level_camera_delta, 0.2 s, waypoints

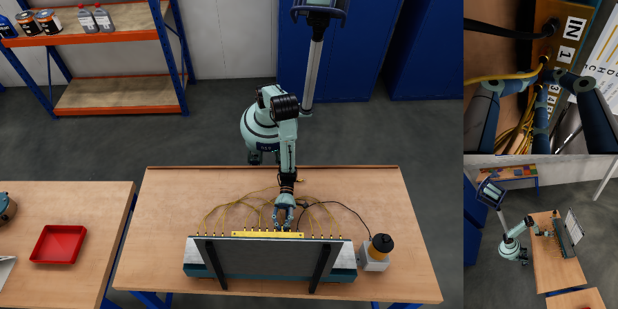R 99 1249 586, -19 22 -96, -39 -91 -13, 9, tips 0 -13 146, 10 5 145, -11 7 147. Base. Camera 1310, -8 78 62, 100 10 0

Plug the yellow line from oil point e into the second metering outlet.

R499500499500500500491t500502499i498499499m504497498
